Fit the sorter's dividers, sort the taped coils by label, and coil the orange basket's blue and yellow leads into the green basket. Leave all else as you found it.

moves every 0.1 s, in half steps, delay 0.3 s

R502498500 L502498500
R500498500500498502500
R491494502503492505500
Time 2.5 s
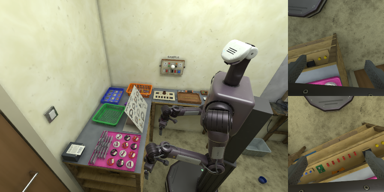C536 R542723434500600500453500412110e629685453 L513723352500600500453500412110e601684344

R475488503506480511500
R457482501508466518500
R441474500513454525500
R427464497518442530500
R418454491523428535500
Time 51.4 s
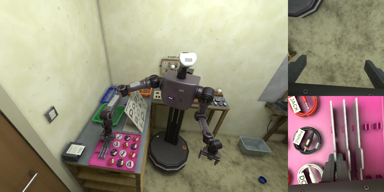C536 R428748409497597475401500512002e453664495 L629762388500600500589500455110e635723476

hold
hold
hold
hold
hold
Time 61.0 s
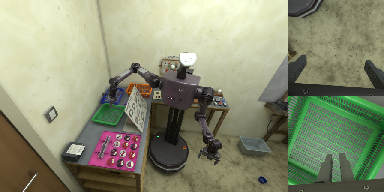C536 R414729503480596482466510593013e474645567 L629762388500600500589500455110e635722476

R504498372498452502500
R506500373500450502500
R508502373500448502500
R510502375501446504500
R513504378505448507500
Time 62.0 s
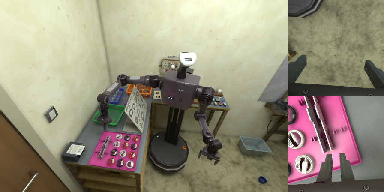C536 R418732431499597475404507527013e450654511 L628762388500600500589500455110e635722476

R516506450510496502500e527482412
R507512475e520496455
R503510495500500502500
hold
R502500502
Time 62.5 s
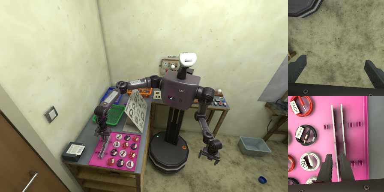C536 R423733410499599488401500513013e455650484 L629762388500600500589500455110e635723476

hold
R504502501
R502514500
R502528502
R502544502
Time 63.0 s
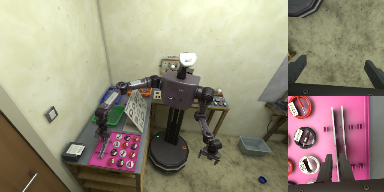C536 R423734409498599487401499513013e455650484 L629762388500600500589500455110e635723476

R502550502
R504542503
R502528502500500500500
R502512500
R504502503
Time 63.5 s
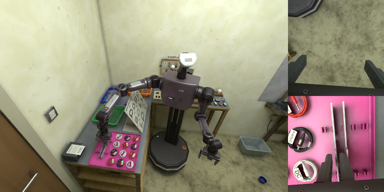C536 R423746409498599487401500513013e456655482 L629762388500600500589500455110e635723476

hold
R502500502500500500487
hold
hold
hold
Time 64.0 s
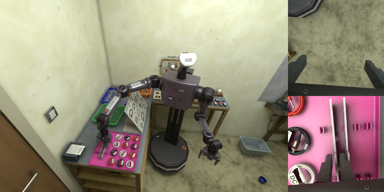C536 R423748409498599487401500513013e456656481 L629762388500600500589500455110e635723476

hold
hold
hold
hold
R504488503
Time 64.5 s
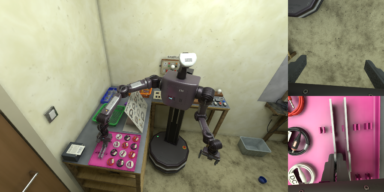C536 R423748409498599487401500513002e456656481 L629762388500600500589500455110e635723476

R504474503
R502450500
R501432504
R496426530496506499500
R492432556493514496500
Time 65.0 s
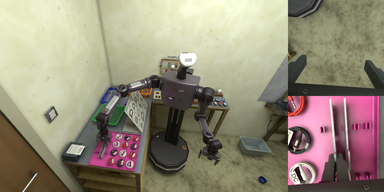C536 R423744409498599487401500512002e455654483 L629762388500600500589500455110e635723476

R488448585489526494500
R486464605487536493500
R488474616487542493500
R489480620491548496500
R493488623495548497500
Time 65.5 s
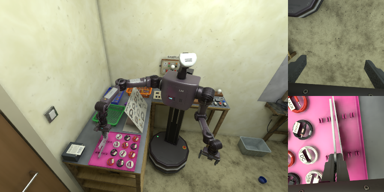C536 R420727424498598481404503527002e449649509 L629762388500600500589500455110e635723476

R492494625495546497500
R492498625496544497500
R492500627498540498500
R492498627500538500500e549504588
R490498627500536500500e555508579
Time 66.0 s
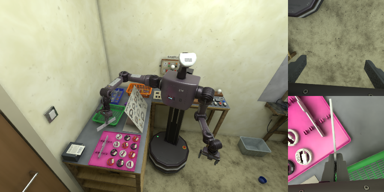C536 R417724458491596475425510566002e457650544 L629762388500600500589500455110e635723476

R486498626500532500500e555506571
R484498625502530500500e556490563
R484498627502528500500e556484555
R482500627502526500500e554478546
R482502627504526501500e546474534
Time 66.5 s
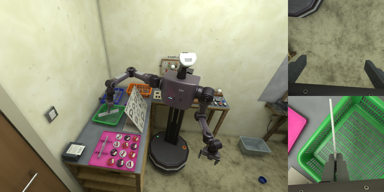C536 R413724493484596479452511587002e473650566 L629762388500600500589500455110e635723476

R482504627506528501500
R482506625506528501500
R484508627508528500500
R484508627509528498500e516496510
R486508628507528495500
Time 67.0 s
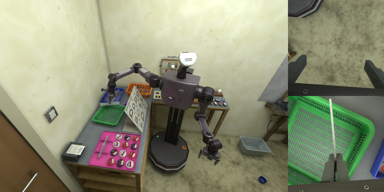C536 R408725529479597487477508597002e486644576 L629762388500600500589500455110e635723476

R486506626505526495500
R488504626503522495500
R491502621504518493500
R493502611504514491500e471502482
R493514591503510495500e466510479
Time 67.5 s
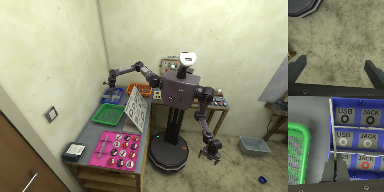C536 R403727564481598498503502600002e487642577 L629762388500600500589500455110e635722476

R496528569501506496500e471514482
R500532539
R502528511502500500500
R502516500
hold
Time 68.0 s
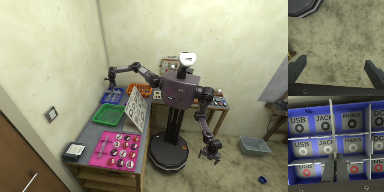C536 R401732590487599501513501599002e480644572 L628762389500600500589500455110e635723475

hold
R500504498
R500512498
R500512498
R502510500
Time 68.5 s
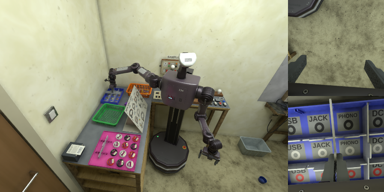C536 R401736590487599502513500599002e480645572 L629762388500600500589500455110e635723475

R504508501
R504508501
hold
R502500500
hold
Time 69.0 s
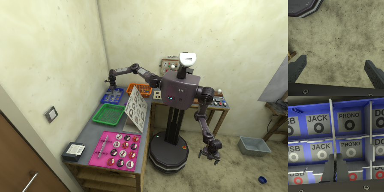C536 R401739590487599502513500599002e479647571 L629762388500600500589500455110e635723475

hold
R502508498
R502518500
R500524500
R502526500
R502522498
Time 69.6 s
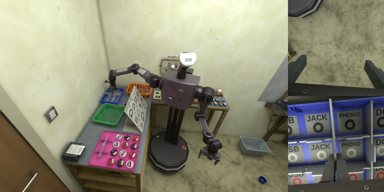C536 R401742590487599502513500599002e478648571 L629762388500600500589500455110e635723475

R502514500500500500511
R502506500
hold
hold
hold
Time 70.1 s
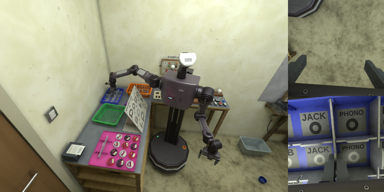C536 R401748590487599502513500599002e477650570 L629762388500600500589500455110e635723475

hold
hold
hold
R504484501
R503466496
R504444482
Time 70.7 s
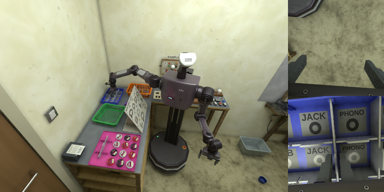C536 R401748590487599502513500599013e477650570 L629762388500600500589500455110e635723475

R508430463498500500500
R509438426496498499500e521482515
R512454394494494499500e518490512
R513472378494490501500e513480507
R518484375494488501500e507486504
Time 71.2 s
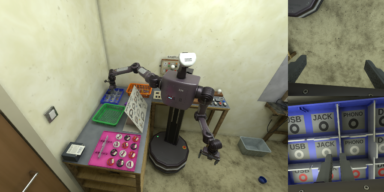C536 R402734581487599501513501599013e482644573 L629762389500600500589500455110e635723475

R520490375494484501500e500500500
R520494375493480503500e495508497
R520498375493474503500e486508491
R520498375493470503500e480510488
R518498375495468503500e473510482
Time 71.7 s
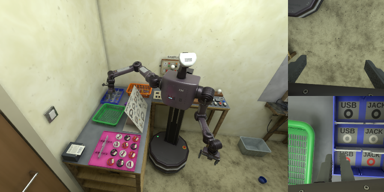C536 R406729546486599494499506600013e483642574 L629762388500600500589500455110e635723475

R518498375495466503500e463512472
R515498377495464503500
R514498374495460503500
R514498376495458503500
R514496374495456505500
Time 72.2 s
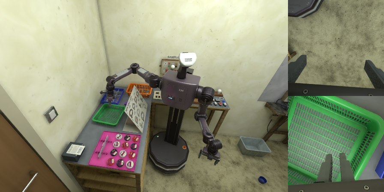C536 R410729508487598484464510593013e474645568 L629762388500600500589500455110e635722476

R514498376497454505500
R512500376497452504500
R510500375497450505500
R509502377499450506500
R509502377501452506500
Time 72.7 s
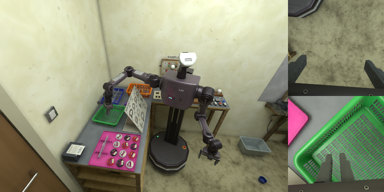C536 R413729476492597477430511571013e460648551 L629762388500600500589500455110e635722476

R507502377501452506500
R509502379505456507500e474508380
R511502380507460508500
R510496386511468506500
R515502399513478505500
